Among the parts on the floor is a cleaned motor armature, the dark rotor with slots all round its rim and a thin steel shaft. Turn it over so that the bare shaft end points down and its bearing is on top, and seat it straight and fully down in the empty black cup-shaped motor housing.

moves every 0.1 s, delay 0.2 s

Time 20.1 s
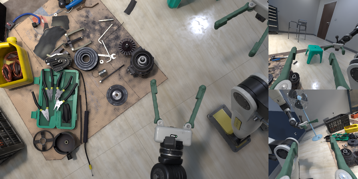C584 R573677306427507432436527572124e682609364 L529666273513507599599496487124e509587169

hold
R500502500 L500502500
R500506500e500506501 L500506500e500505500
R500511499e500512503 L500511500e499510500
R501517499e501518505 L501516500e499515500
R500521500e500522504 L500521500e499519501
R500526500e499525503 L500526499e501523502
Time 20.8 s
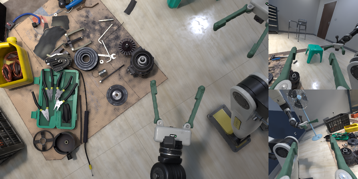C584 R573680306427507432436528572124e681611364 L529670273513507599599496487124e509590169

R500526500499500500500e499526503 L500526500e501524503
R500524500e500525504 L501524500e499523502
R500522500e501524506 L500522500499500500500e497520502
R500521500e502523506 L499521500e497520502
R500521500e502523505 L499521500e498521502
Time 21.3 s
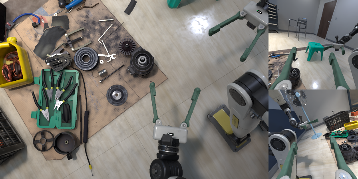C584 R573694306427506432436528572124e681624366 L529683272513507599599496487124e509602170

R500520501e502523506 L500520500e498521502
R500521501e501523506 L500521500e498521503
R500521500e501523505 L500522500e499521503
R500520500e501522505 L500520500e499520503
R499518500e502521506 L500518500e498519502
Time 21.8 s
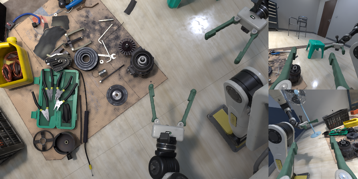C584 R573705306427507432436528572124e681637369 L529695272513508599599495487124e508613171

R499520500e501522505 L500520501e499520503
R500521501e501522504 L500521501e500521503
R500520501501500500500e501521504 L500520500501500500500e500520503
R500520501e500520504 L500519500e500520503
R500519500e499520503 L500519501e500519503
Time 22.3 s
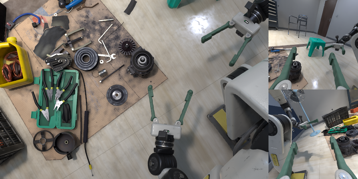C584 R573716306427507432436528572124e682649371 L529706273513508599599495487124e507623173

R500519500e499519502 L499520501e501518502
R499520500e498519500 L499520500e502519503
R499519500e498517499 L500519500e502517503
R500515500e499514500 L500515500e501514502
R501511500e500509500 L500511500e501510501
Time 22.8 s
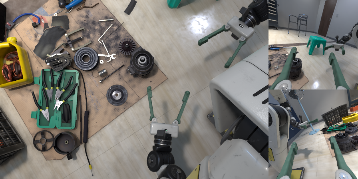C584 R573727306427507432436528572124e681659372 L528716273513507599599496487124e508634174

R501506500 L500506499
hold
R500501500
hold
hold
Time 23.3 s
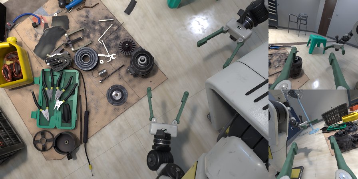C584 R573730306427507432436528572124e681664372 L528720273513507599599496487124e508638175

L494501508497502502496
L487503516494505504490
L480504523491508505500
L476507527489510506492
L471509531488511507500
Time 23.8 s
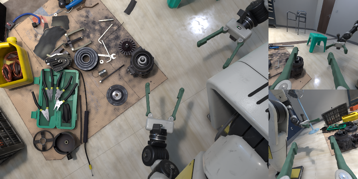C584 R573730306427507432436528572124e681664372 L525721277517513598599498483114e503636176

L467512534487511507493
L466515534487511507500
L465518534487511507493
L466520532487511507500
L468521532487510507492
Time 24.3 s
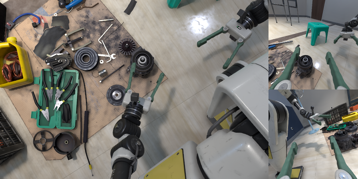C584 R573730306427507432436528572124e681664372 L509727294532536588593504464098e483629189

L470524530487510507500
L472525529487510507492
L474527527487510507500
L476528527487511507493
L479531526486511508500
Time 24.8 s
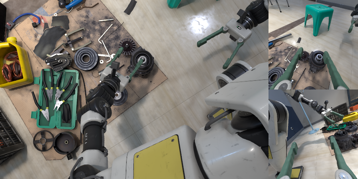C584 R573730306427507432436528572124e681664372 L492739311541558570584506446078e474632207

L483533524486511508493
L488534520487510507500
L493533517489508506496e503509558
L498531513493505504500e505507548
L501526510497502503500e506507534
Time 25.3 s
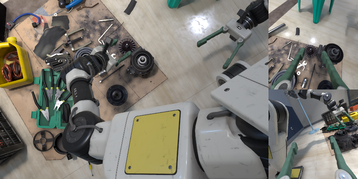C584 R573730306427507432436528572124e681664372 L483757323544576547572501431062e472640236

L501518506
hold
hold
L501500500
hold
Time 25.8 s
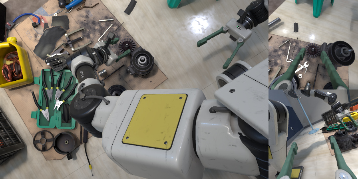C584 R573730306427507432436528572124e681664372 L483766327543580542570500428061e474644253

hold
L504506504499500500491
L508511508499500500479e506505516
L512516511e509507520
L511517511500500500475e512509521
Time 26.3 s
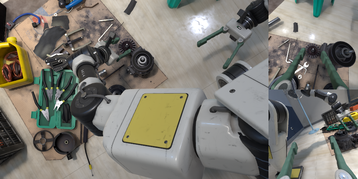C584 R573730306427507432436528572124e681664372 L484767328543580542570500428061e475644253

L510517510e514510520
R500500500 L507516507500500500495e514509517
L505513505
L503509503
L502505501
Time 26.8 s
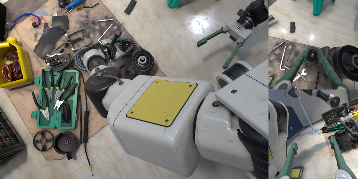C584 R573730306427507432436528572124e681664372 L489776333544580541569499428032e482649264

hold
L500500500
L499500500500500500468
hold
hold
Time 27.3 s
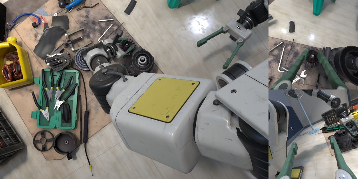C584 R573730306427507432436528572124e681664372 L490778333544580542570499428032e484651266

hold
hold
hold
hold
hold
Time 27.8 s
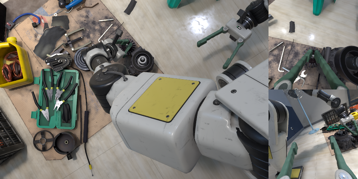C584 R573730306427507432436528572124e681664372 L490778333544580542570499428007e484651267

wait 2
R495498504501502501500 L499491501
R490496508502504501500 L498480503500499500500
R486494511502506502500 L497468507500496500500
R483493514502507502500 L498459507500493500500
R480491517503507503500 L498453507501491500500
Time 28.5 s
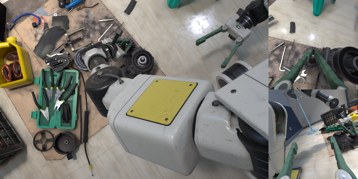C584 R571730308425507434438526574124e681664372 L490775334543580542570499429007e481648264

R478490518503507503500 L500451506501489499500
R475489521503509503500 L504449507501487499500
R473487524504510503500 L507446507501486499500
R472486527504510503500 L510444506501485499500
R471486526504510503500 L512445505501485499500
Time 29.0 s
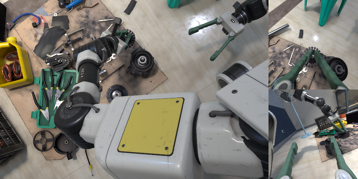C584 R560725317416506445447520583124e681665371 L489751337533581549582500443007e467635245

R470487525504511504500 L516447503501484499500
R469487524504511504500 L520449502501483499500e493482483
R470489522504511503500 L524454501500482499500
R469489519505512503500 L526459499500482499500
R473492514505511503500 L526468497501482499500
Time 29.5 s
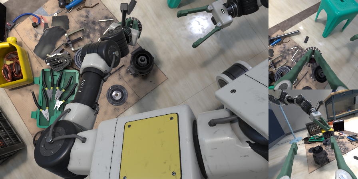C584 R544718331408504462463510592124e677666369 L496723339517580557596501470007e462624231

R477494509504510503500 L525479496501484499500
R482497505503508503500 L522488496500487500500
R485498502502507502500 L517493496500490500500
R491499501 L511497497500494500500
L505499499
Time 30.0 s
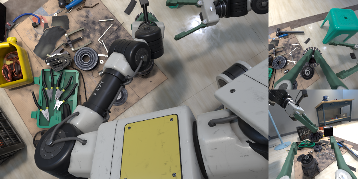C584 R531714337402501478478502598124e670670362 L508709338500580560600500499007e463626231

R500500500500501500500
hold
R500500499500500500497
R493500499
R483500497500500501493
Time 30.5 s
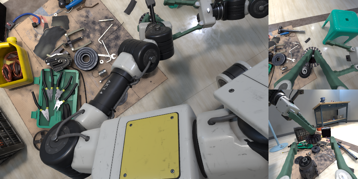C584 R528714337401500483483500599124e669671360 L512708337496580560600501507007e464628232

R475500496
R471500495500500500494
R472499496
R476499496500500500497
R482500497
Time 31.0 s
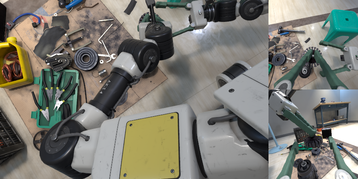C584 R519714336401499483483500599111e660671356 L512708337496580560600501506007e464628232

R487501497
R493500499
R497499499
hold
R500500500500500499460
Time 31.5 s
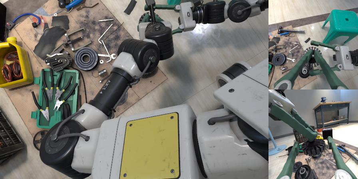C584 R510714334401499483483500599108e651671353 L512708337496580560600501506007e464628232

R500500500500500499460
R500500500501500500460
hold
R500500500500500500460
R500500500500501500460
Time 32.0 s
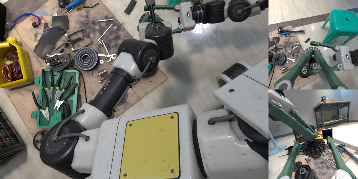C584 R509714334401500483483500599098e651671354 L512708337496580560600501506007e464628232

R500500501500501500490
R500500500500500500490 L500498499500499500500
R500500500500500500490
hold
hold
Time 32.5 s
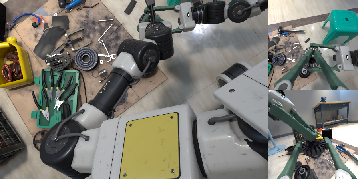C584 R509714334401500483483499599084e651671353 L512708337496580560600501507007e464628232

hold
hold
L500500500500500500523
hold
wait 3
R500498500
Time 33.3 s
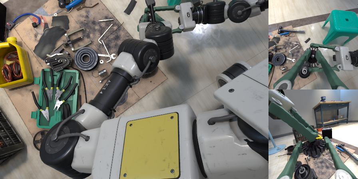C584 R510715334401500484484499599084e651671353 L512708337496580560600501507020e464628232

L500497499500500500507
L500488500
L500479500501500500518
L500473500503500500500
R500499500498500500500 L500471500505500500526
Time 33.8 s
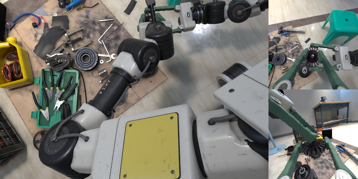C584 R510714334401500484484499599084e651671353 L512705337496580560600500507037e464627232

R500499500494500499500 L500474500506500500500
R500499500488500498500 L499480500506500500500
R500499500477500496500 L500490500
R500499500466500495500
R500499500457500493500
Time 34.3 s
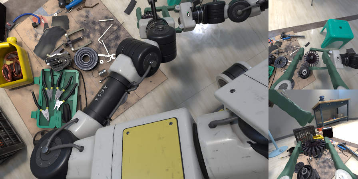C584 R510714334401500484484509598084e651671353 L512692337496575566600500507071e462622227

R500499500450500492500 L500499500
R500499500447500492500
R500499499447500492500
R500498500447499491500
R500499500447499491500
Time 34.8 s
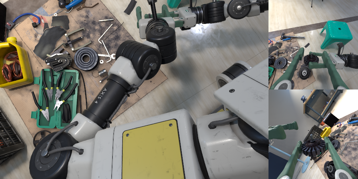C584 R510714334401499484490579560084e653674346 L512691337496574567600500507071e462622226

R500499500447500491500
R499499499447500491500
R500499500447500491500 L500500500
R500499500447500492500
R500500500448500492500
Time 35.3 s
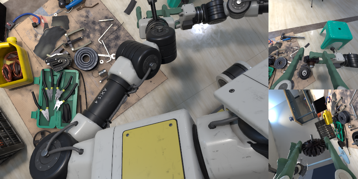C584 R509714334401500483504597476084e653676336 L512691337496574567600500507071e462622226

R500499500451499492500
R500499500457499493500
R500499500464500494500
R499499499473500496500
R500499500483500497500 L500500500
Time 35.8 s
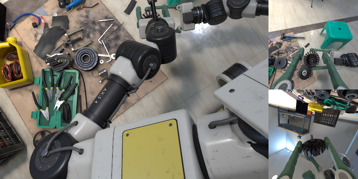C584 R510714334401499483516530406084e650677328 L512691337496574567600500507071e462622226

R500499500492499499500
hold
R499499500500500500500
R500500500
hold
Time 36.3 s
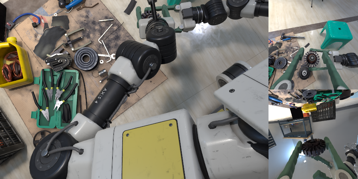C584 R509714334401499483517501401084e648676326 L512691337496574567600500507071e462622226

hold
hold
R500498500
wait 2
L500507500501500500493
L501515500501500501486e504508495
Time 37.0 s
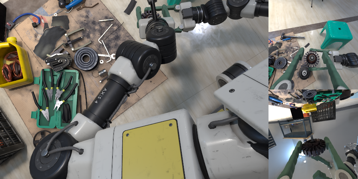C584 R509714334401500483517501401084e649676326 L512691337496574567600500507071e462622226

L501520501501500501500
L501520501502500501487
L500519500
L501516500
L501513501
